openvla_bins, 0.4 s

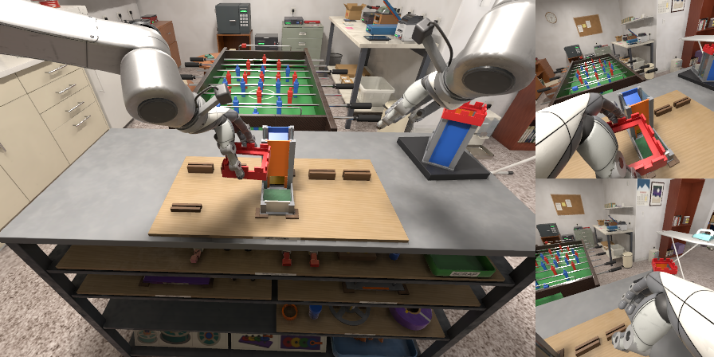R 251 -125 530, -43 40 81, 69 -44 58, 38, tips 14 24 134, 26 78 135, 7 78 135, -11 43 72. L -47 -45 543, 42 73 54, -9 63 -77, 85, tips 10 -1 134, 26 -102 135, 7 -102 135, -11 -45 61. Camera 485, 0 -78 -63

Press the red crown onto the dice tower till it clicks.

128 128 128 128 128 128 94 128 128 128 128 128 128 128 128 128 128 128 128 166 69 156 127 122 121 170 128 128 128 128 128 128 128 128 128 128 128 128
